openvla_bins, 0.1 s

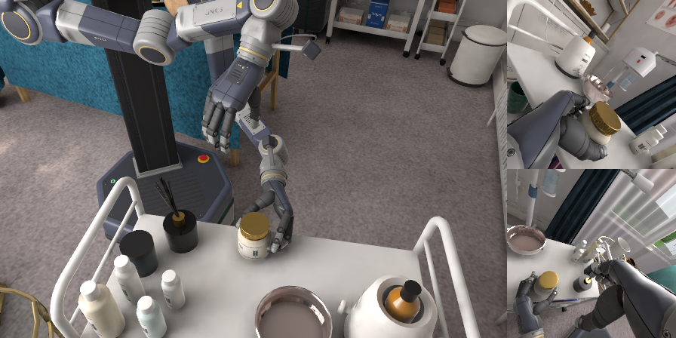R -28 -67 715, -2 72 69, -63 53 -57, 79, tips 15 -1 125, 21 94 126, 4 94 125, -13 94 122, -28 95 107. L 7 141 798, -63 68 -37, -76 -45 46, 76, tips 15 -3 125, 21 -102 125, 4 -86 125, -13 -85 121, -27 -89 109. Camera 1287, 1 -72 -69

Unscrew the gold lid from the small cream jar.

128 128 128 128 128 128 210 128 128 128 128 128 128 128 128 128 128 128 128 128 128 128 128 128 128 128 128 128 196 128 131 127 128 128 128 128 125 127 128 125 128 127 126 128
